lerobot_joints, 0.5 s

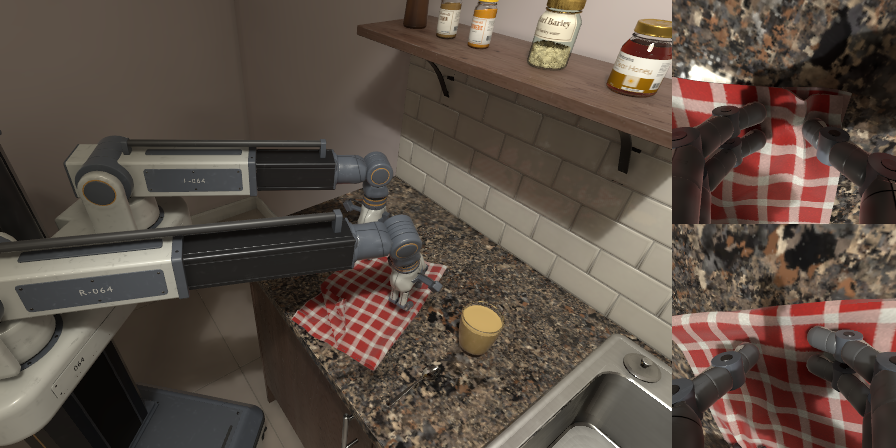R joints -26 87 264 13 -68 143, 712 207 25, 19 33 -93, -46 -80 -38, 35, tips 0 -27 146, 12 25 146, -12 25 146. L joints 18 87 155 1 -87 -131, 596 350 18, 0 -1 -100, 38 92 -1, 26, tips 0 22 146, 12 -21 147, -12 -21 147. Torso joints 692. Camera 646 -485 744, -14 78 -61, 98 19 2
{"right_j1.pos": -25.8, "right_j2.pos": 86.7, "right_j3.pos": 264.1, "right_j4.pos": 13.1, "right_j5.pos": -68.4, "right_j6.pos": 143.0, "right_grip.pos": 28, "right_thumb_x.pos": 0.0, "right_thumb_y.pos": -27.2, "right_thumb_z.pos": 145.5, "right_index_x.pos": 11.5, "right_index_y.pos": 25.1, "right_index_z.pos": 145.9, "right_middle_x.pos": -11.5, "right_middle_y.pos": 24.8, "right_middle_z.pos": 146.1, "left_j1.pos": 18.4, "left_j2.pos": 87.1, "left_j3.pos": 154.5, "left_j4.pos": 0.6, "left_j5.pos": -87.0, "left_j6.pos": -131.1, "left_grip.pos": 21, "left_thumb_x.pos": 0.0, "left_thumb_y.pos": 22.4, "left_thumb_z.pos": 145.7, "left_index_x.pos": 11.5, "left_index_y.pos": -21.1, "left_index_z.pos": 146.6, "left_middle_x.pos": -11.5, "left_middle_y.pos": -20.9, "left_middle_z.pos": 146.8, "t1.pos": 691.9}

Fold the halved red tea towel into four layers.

{"right_j1.pos": -25.8, "right_j2.pos": 86.5, "right_j3.pos": 264.5, "right_j4.pos": 13.2, "right_j5.pos": -68.2, "right_j6.pos": 143.0, "right_grip.pos": 31, "right_thumb_x.pos": 0.0, "right_thumb_y.pos": -26.7, "right_thumb_z.pos": 145.6, "right_index_x.pos": 11.5, "right_index_y.pos": 28.6, "right_index_z.pos": 146.9, "right_middle_x.pos": -11.5, "right_middle_y.pos": 28.4, "right_middle_z.pos": 147.6, "left_j1.pos": 17.9, "left_j2.pos": 86.7, "left_j3.pos": 150.3, "left_j4.pos": 0.7, "left_j5.pos": -86.8, "left_j6.pos": -130.6, "left_grip.pos": 7, "left_thumb_x.pos": 0.0, "left_thumb_y.pos": 13.5, "left_thumb_z.pos": 145.5, "left_index_x.pos": 11.5, "left_index_y.pos": -12.1, "left_index_z.pos": 146.4, "left_middle_x.pos": -11.5, "left_middle_y.pos": -11.0, "left_middle_z.pos": 146.8, "t1.pos": 691.4}
